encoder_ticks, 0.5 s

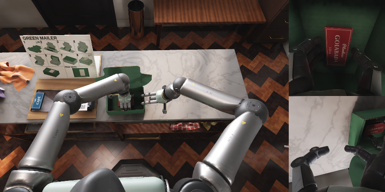R joints 90 49 -112 104 -52 -8 51, 550 -208 966, 20 21 -96, -4 98 21, 33, tips 0 -26 129, 23 102 129, 0 24 130, -23 102 129. L joints 81 -4 -120 54 -61 9 -26, 583 -4 871, 0 0 -100, 100 2 0, 69, tips 0 44 145, 23 -42 147, 0 -42 146, -23 -42 147. Torso joints 866. Base. Camera 156 -100 1940, 40 -2 -92, -4 -100 1
3073,2605,776,3236,1460,1961,2632,33,0,-26,129,23,102,129,0,24,130,-23,102,129,2973,2001,682,2660,1355,2154,1749,69,0,44,145,23,-42,147,0,-42,146,-23,-42,147,866,0,0,2048

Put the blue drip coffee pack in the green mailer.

3073,2605,776,3236,1460,1960,2632,33,0,-26,129,23,102,129,0,24,131,-23,102,130,3061,2049,745,2790,1283,2150,1800,70,0,44,145,23,-42,147,0,-42,146,-23,-42,147,866,0,0,2048
